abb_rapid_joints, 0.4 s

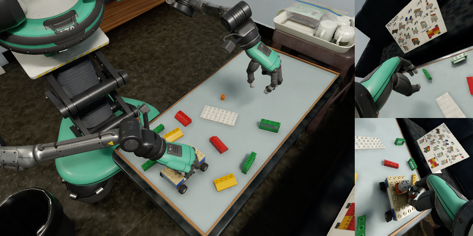R joints 70 25 -71 94 41 -52 15, 561 49 87, 2 1 -100, 64 77 2, 7, tips 15 34 124, 24 55 125, 6 56 125, -10 43 56, -22 42 51. L joints 22 51 2 118 30 -78 41, 556 376 187, 0 0 -100, -94 -35 0, 29, tips 15 -25 124, 24 -68 125, 6 -69 125, -10 -40 66, -22 -39 60. Torso joints 59. Camera 837 -145 699, -54 38 -76, 65 76 -8
T_ROB_R: MoveAbsJ [69.5,25.2,-71.5,93.5,40.8,-52.1,14.7], vmax, fine, tool0;
T_ROB_R: g_MoveTo 6.9;
T_ROB_R: Set_thumb [15.1,33.8,124.2];
T_ROB_R: Set_index [24.4,55.1,125.0];
T_ROB_R: Set_middle [6.1,56.3,124.8];
T_ROB_R: Set_ring [-10.0,43.1,55.8];
T_ROB_R: Set_little [-22.3,42.1,50.8];
T_ROB_L: MoveAbsJ [21.6,50.9,1.7,118.0,30.0,-77.9,40.8], vmax, fine, tool0;
T_ROB_L: g_MoveTo 28.9;
T_ROB_L: Set_thumb [14.6,-24.7,124.3];
T_ROB_L: Set_index [24.0,-68.4,125.2];
T_ROB_L: Set_middle [6.4,-68.8,125.2];
T_ROB_L: Set_ring [-9.9,-40.2,66.2];
T_ROB_L: Set_little [-21.8,-39.3,59.9];
Set_torso [58.7];

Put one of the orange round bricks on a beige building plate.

T_ROB_R: MoveAbsJ [69.3,25.0,-71.7,92.6,40.7,-51.6,14.4], vmax, fine, tool0;
T_ROB_R: g_MoveTo 0.0;
T_ROB_R: Set_thumb [14.4,45.3,120.7];
T_ROB_R: Set_index [23.5,53.1,124.8];
T_ROB_R: Set_middle [5.6,49.0,121.9];
T_ROB_R: Set_ring [-10.0,43.2,55.6];
T_ROB_R: Set_little [-22.0,42.2,50.8];
T_ROB_L: MoveAbsJ [21.8,51.0,1.7,118.0,30.1,-78.0,40.8], vmax, fine, tool0;
T_ROB_L: g_MoveTo 29.4;
T_ROB_L: Set_thumb [14.7,-24.3,124.5];
T_ROB_L: Set_index [24.0,-68.6,125.2];
T_ROB_L: Set_middle [6.4,-69.0,125.3];
T_ROB_L: Set_ring [-10.0,-40.3,66.4];
T_ROB_L: Set_little [-21.6,-39.3,60.0];
